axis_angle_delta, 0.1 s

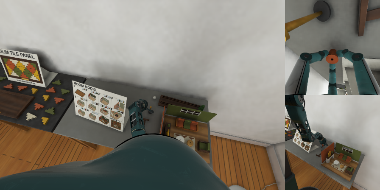R 538 162 43, 27 28 -92, -73 69 -1, 26, tips 0 -21 152, 18 10 152, -19 11 152. Base. Camera 100 18 922, 54 13 -83, 24 -97 0

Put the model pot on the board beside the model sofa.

position: -0.2 -1.2 3.3; rotation: 0.26 -0.96 -0.09 3.8; gripper: 1.1; thumb: 0.0 0.7 -0.3; index: -1.0 -0.6 -0.5; middle: 1.0 -0.6 -0.4
base: 0.0 0.0 0.0
